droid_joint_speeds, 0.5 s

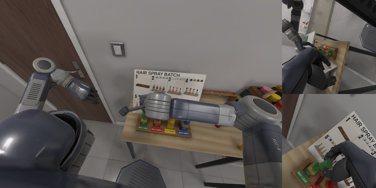R joints -1 86 -82 109 51 -90 71, 359 118 168, 4 -3 -100, 83 56 2, 18, tips 14 29 124, 25 62 126, 7 63 125, -10 43 56, -22 42 51. L joints 101 67 -62 95 119 -113 -110, 301 391 186, 40 -20 -90, 33 94 -6, 19, tips 15 -24 124, 15 -71 126, 7 -44 74, -10 -41 66, -22 -39 60. Torso joints 592. Base. Camera 105 33 592, 62 26 -74, 39 -92 0

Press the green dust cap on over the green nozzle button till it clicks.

[0.00, -0.06, -0.13, 0.00, -0.10, 0.08, 0.06, 0.97, 0.000, 0.000, 0.000, 0.000, 0.000, 0.000, 0.000, 0.000, 0.000, 0.000, 0.000, 0.000, 0.000, 0.000, 0.000, 0.00, 0.01, 0.00, 0.00, 0.01, 0.00, 0.00, 0.80, 0.000, 0.000, 0.000, 0.000, 0.000, 0.000, 0.000, 0.000, 0.000, 0.000, 0.000, 0.000, 0.000, 0.000, 0.000, -0.003, 0.000, 0.000, 0.000]
